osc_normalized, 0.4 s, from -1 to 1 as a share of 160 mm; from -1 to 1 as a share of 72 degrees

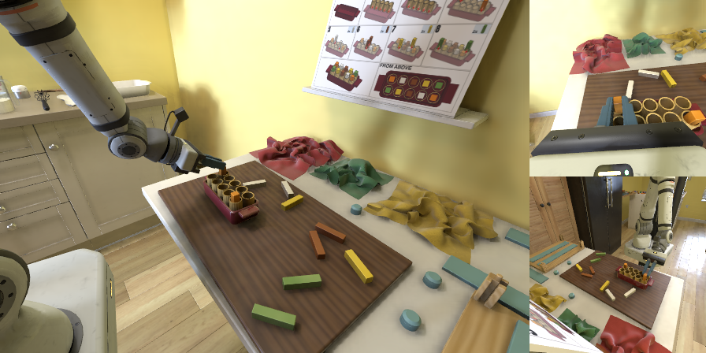R 468 250 102, 86 7 -51, 9 -100 0, 14. Camera 285 -316 404, 43 75 -51, 87 -49 1

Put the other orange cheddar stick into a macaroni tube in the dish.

[0.002, 0.001, -0.062, 0.000, 0.000, 0.000, 0.81]
